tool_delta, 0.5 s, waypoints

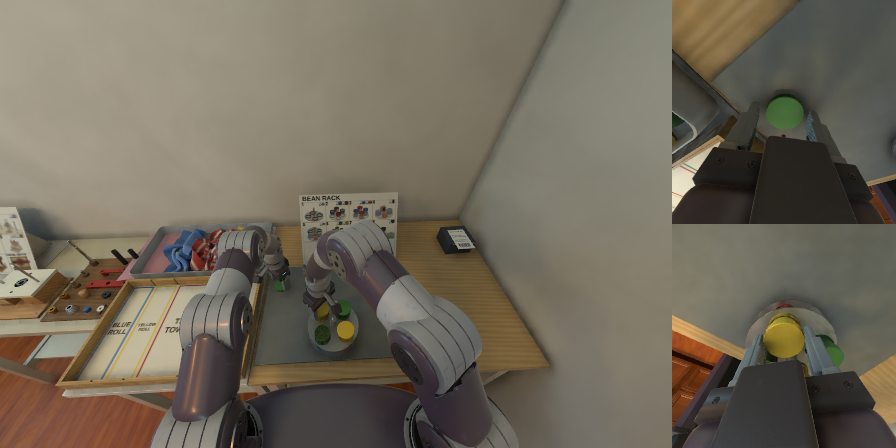R -51 755 381, 0 100 0, 67 0 74, 55. L -221 829 531, 0 100 0, 74 0 -67, 67. Base. Camera 864, 0 69 72, 100 0 0

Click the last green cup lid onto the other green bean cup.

R499499505500501500490 L499502513500501498500 B500500500
